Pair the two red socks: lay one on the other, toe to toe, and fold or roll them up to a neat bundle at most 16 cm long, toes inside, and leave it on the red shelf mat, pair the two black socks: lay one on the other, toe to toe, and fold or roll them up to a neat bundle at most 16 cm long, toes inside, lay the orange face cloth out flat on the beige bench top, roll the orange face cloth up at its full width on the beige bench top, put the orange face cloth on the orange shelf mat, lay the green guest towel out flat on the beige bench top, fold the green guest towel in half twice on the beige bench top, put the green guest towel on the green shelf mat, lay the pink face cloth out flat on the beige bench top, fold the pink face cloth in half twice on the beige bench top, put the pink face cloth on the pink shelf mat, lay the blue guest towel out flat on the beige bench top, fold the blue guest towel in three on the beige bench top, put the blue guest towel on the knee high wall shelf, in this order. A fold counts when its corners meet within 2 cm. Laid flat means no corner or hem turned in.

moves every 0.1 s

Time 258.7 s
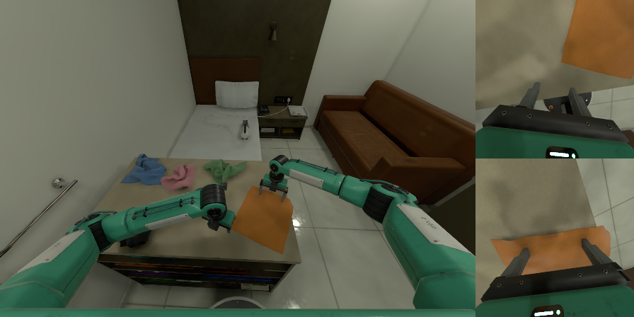C540 R542677373495599487593500462108e606598313 L481653323503600507592500461060e390618302 E500542

L500499499
hold
hold
hold
R494503499500499500500e493499504 L493498502500505501503
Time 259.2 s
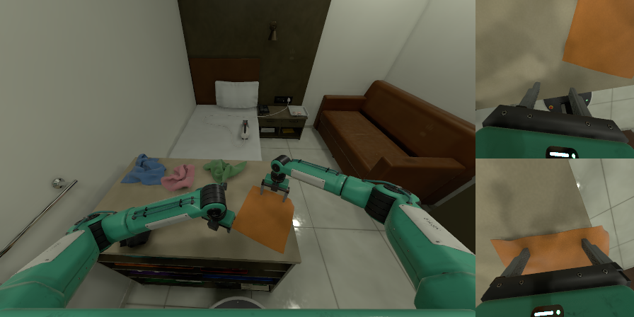C540 R543677373495599487592500462108e606598313 L481652323503600507592500461060e390618302 E500542

R488502499500498500500 L485496504499510501495
R483502500500497500500 L481495505498511501500
R482502500500497500500 L481494505498511501489
R482502500499497500500 L481494504498512501500
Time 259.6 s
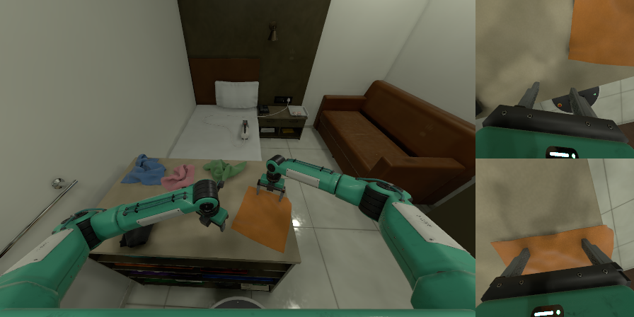C540 R537677374495599487594500465108e602598316 L474651325503600505585500448063e384613301 E500542

R482502500499497500500 L482495504498512502500
R482503500500497500500 L482495505498511502500
R483503500500497500500 L482495505498511501491
R482502499500497500500 L483495504498512501500
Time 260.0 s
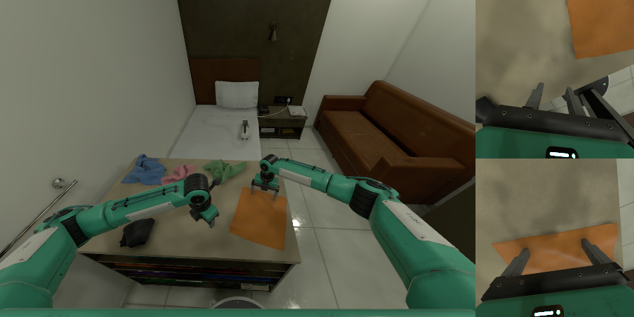C540 R530677375496599487595500469108e596599318 L466649327501600501575500433046e377608300 E500542

R482502499500496500500 L485496504498512502500
R482502500500494500500 L489496504499511501500
R482502500500493500500 L493497503500511500500
R481502499500492500500 L496498502500511500500
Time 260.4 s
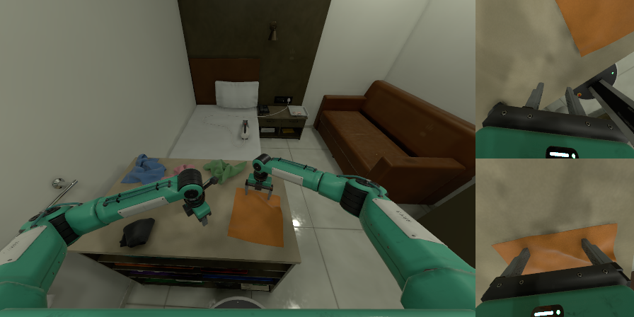C540 R522677375497599487597500476108e590600320 L461647329500600500562500421046e374604300 E500542

R481503500499492500500e479499508 L498498501500511500500
R481503500499492500500 L498498502500512500500
R481503500500492500500 L498498502500512500500
R481503500500492500500 L498498502500511500500
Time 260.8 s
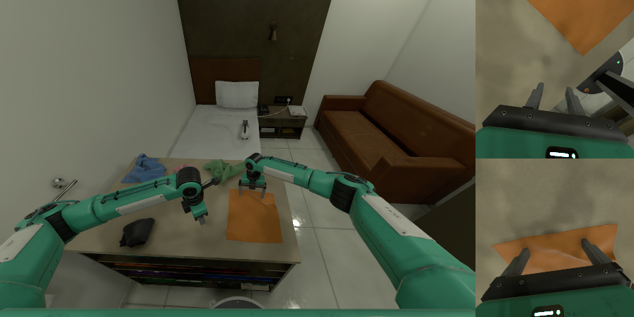C540 R515676376498599486599500487108e583598323 L460646330500600499547499412046e373602300 E500542

R481503500500491500500 L498498502500511500500
R481503500500491500500 L498498502500511500500
R482503500500492500500 L498498501501511500500
R489503499 L499499500501507500500
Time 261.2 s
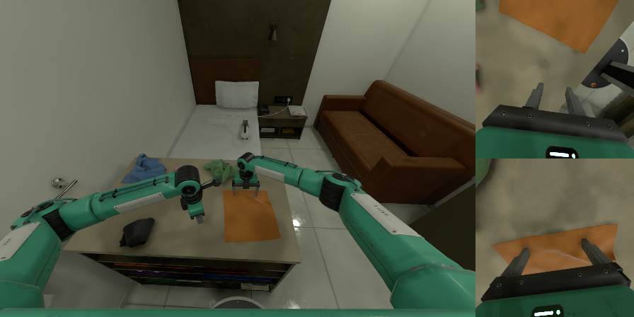C540 R507676377500599486600500499108e575598325 L459646331500600500532500405046e372600301 E500542

hold
hold
hold
hold
R503503499
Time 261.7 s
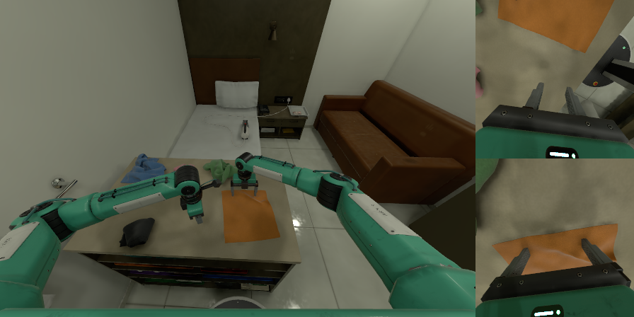C540 R506676377500599486600500500108e574598325 L459646331500600500530500404046e372600301 E500542

R506502500
R509503501
R510503501
R510503501
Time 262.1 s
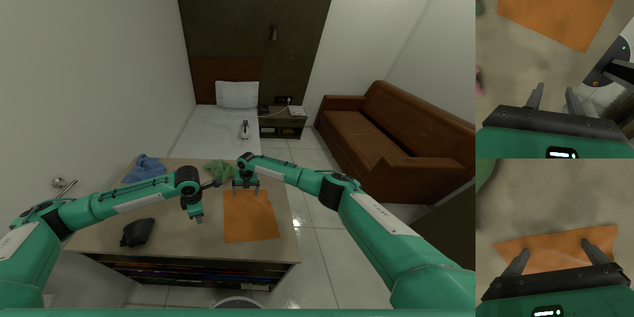C540 R508676378500599486600500500108e575598325 L459646331500600500530500405046e372600301 E500542

R511502501500501500500
R511502501
R510503501
R509502501
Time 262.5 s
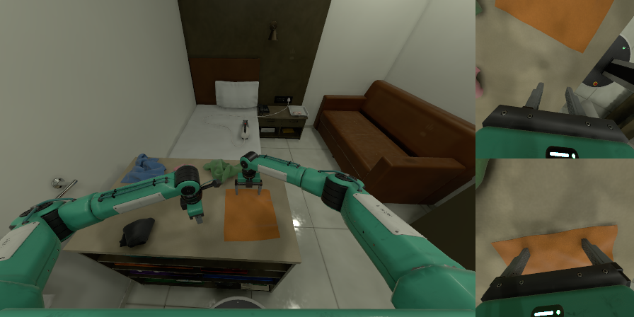C540 R511676379500599486600500500108e578598324 L459646331500600500530500405046e372600300 E500542

R509502501
R507502500
hold
hold
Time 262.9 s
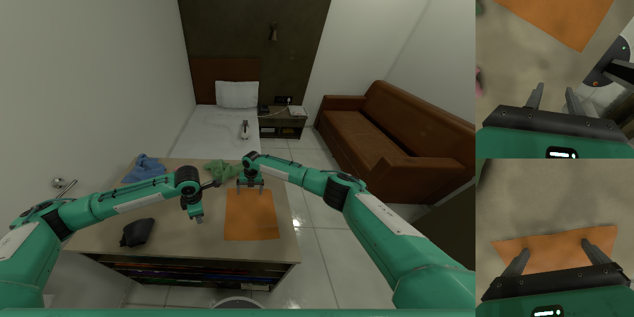C540 R513676379500599486600500500108e579598324 L459646331500600500530500405046e372600300 E500542

hold
R503491499
R503481498e504489504
R503475497
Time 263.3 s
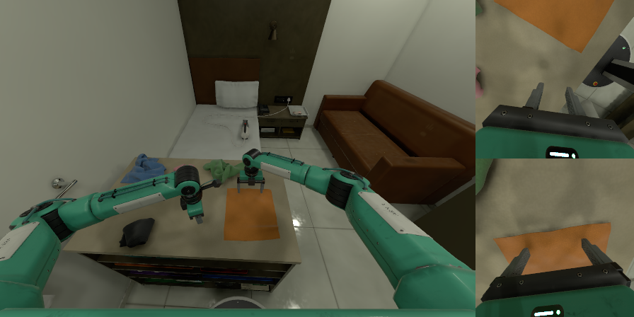C540 R514673379500599486600500499108e580596324 L459646331500600500530500405046e372600300 E500542

R503476495500499500495 L501499499
R507481492500493500500 L502499499500502501500
R510485488500487501490 L503499500500503500500
R513489486501484501500 L503499501500504500500
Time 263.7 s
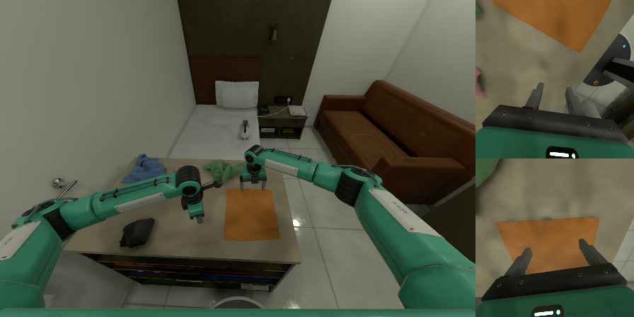C540 R517664375501599487599501512098e586593324 L460646331500600500527500404046e372600301 E500542

R514491484501483501495 L503499500500504500500
R514492483501483501500 L504499500500504500500
R514492483501483501495 L504499500500504500500
R514492483501483501500 L503499500500504500500
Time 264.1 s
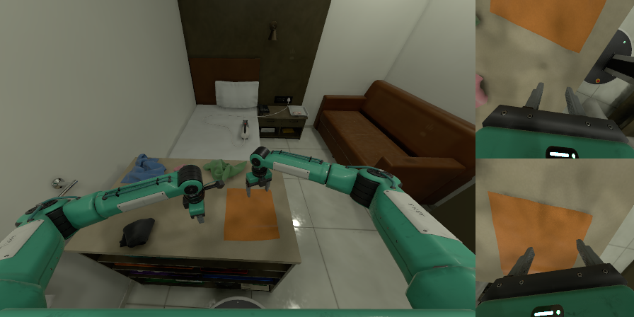C540 R523661368503599490593502538088e596591322 L461646332500600500521500402046e373600302 E500542

R514492483501483502495e520492494 L503500500500504500500
R515492483501484502500 L503500500500503500500
R515492483501484501494 L504499500500503500500
R514492483501483501500 L504499499500504500500
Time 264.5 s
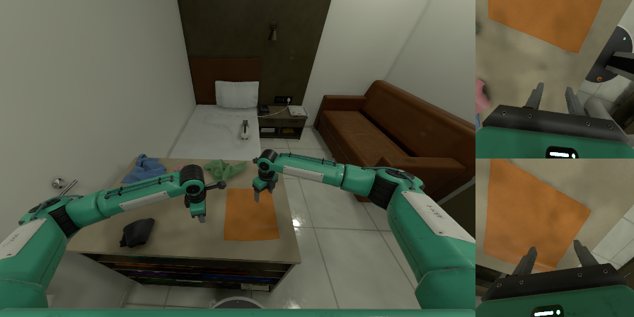C540 R529658361503600492580502560077e605588318 L462646332500600500516500401046e374600303 E500542

R514491483501483501495 L503499499500504500500
R514491483501483501500 L503500500500504500500
R514492483501483501495 L503500500500504500500
R514492484501484501500 L503499499501504500500
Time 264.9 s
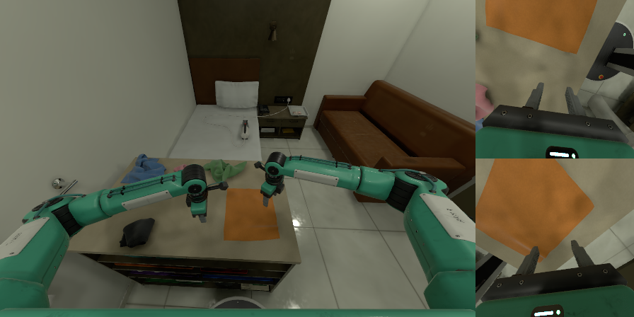C540 R535655354503600495562502578067e614585314 L463646333500600500509500400046e375600304 E500542

R514492483501484501495 L503499499501504500500
R514492483501483501500 L503499500500504500500
R514492483500483501495 L503499500500504500500
R514491483500483501500 L503499500500504500500
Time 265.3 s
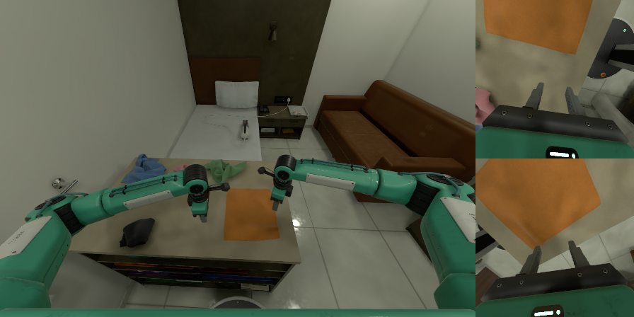C540 R540652348502600497544502590057e621582309 L465646333500600500504500400046e376600305 E500542

R514491483501483501495e516490489 L503500500500504500500
R514492483502483501500e516489489 L503499500500503500500
R514492484501484501494 L503499500500503500500
R514492484501484501500 L502499500500504500500
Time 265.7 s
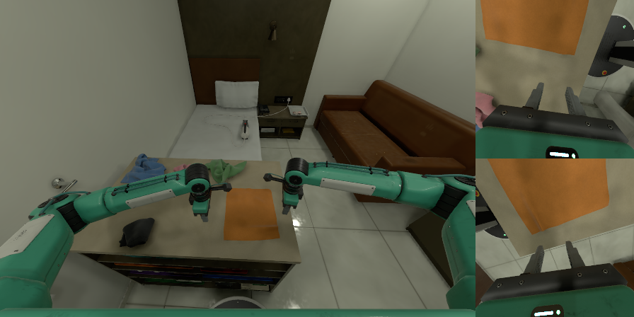C540 R547648341501600499517501599046e629577304 L466646333500600500498500400046e378600306 E500542

R513491485501484501500 L502499500500504500500
R508495490500490500500
R502498496500497500500
hold
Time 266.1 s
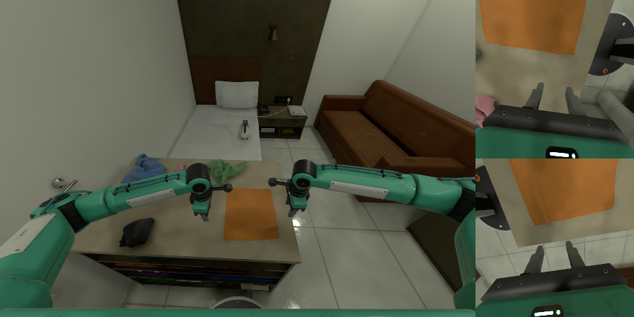C540 R550646338500600500504500600046e633576300 L466646333500600500495500400046e378599307 E500542

hold
R500499499
hold
hold
R500499499 L499499499
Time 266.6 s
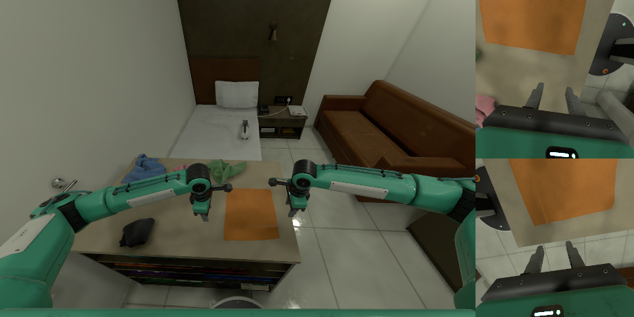C540 R550646338500600500505500600046e633576299 L466646333500600500495500400046e378599307 E500542

hold
hold
hold
R494508497500500500489
R487517494500500500478
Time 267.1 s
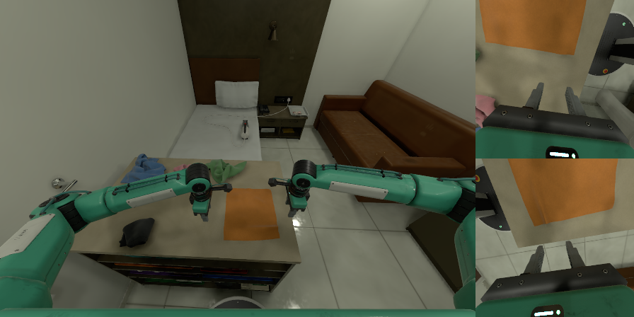C540 R549647337500600500505500600038e633576300 L466646333500600500495500400046e378599307 E500542

R484521492
R485521492500500500489
R485521492
R484520493500500500487
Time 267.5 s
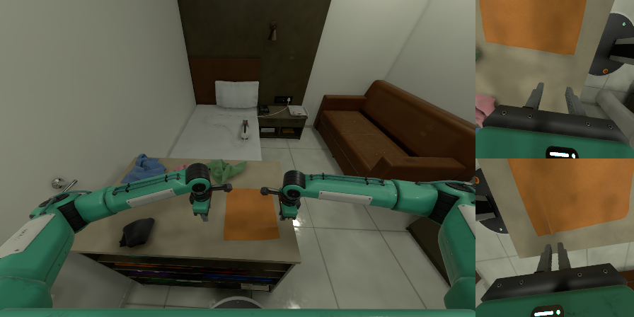C540 R543657334500600500505500600013e628583303 L466646333500600500495500400046e378599306 E500542

R484520493
R486520493
R491518495
R497515497
